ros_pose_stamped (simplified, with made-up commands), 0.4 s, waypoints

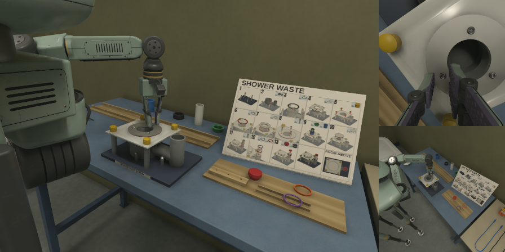R 611 78 970, 0 0 -100, -85 52 0, 20. Base. Camera 40 -398 1252, 81 46 -37, 52 -85 7
pose: {position: {x: 0.6112, y: 0.0775, z: 0.9700}, orientation: {x: -0.489, y: 0.872, z: -0.001, w: 0.002}}
gripper: {position: 0.0195}
base: {forward: 0.0000, left: 0.0000, turn_left: 0.000}

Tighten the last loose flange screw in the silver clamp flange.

pose: {position: {x: 0.6053, y: 0.0783, z: 0.9689}, orientation: {x: -0.824, y: 0.566, z: 0.001, w: 0.001}}
gripper: {position: 0.0197}
base: {forward: 0.0000, left: 0.0001, turn_left: 0.000}
